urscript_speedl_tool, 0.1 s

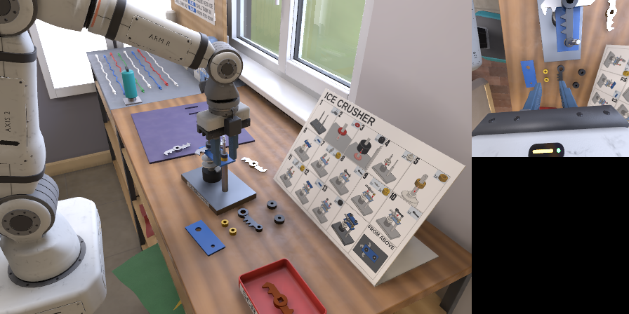R -26 456 708, 1 100 1, 82 -1 57, 33. Camera 643, 0 54 84, 100 0 0

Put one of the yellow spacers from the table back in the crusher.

speedl(in_tool([-0.104, -0.034, 0.222, 0.00, 0.00, 0.00]), a=5)
rq_move(179)
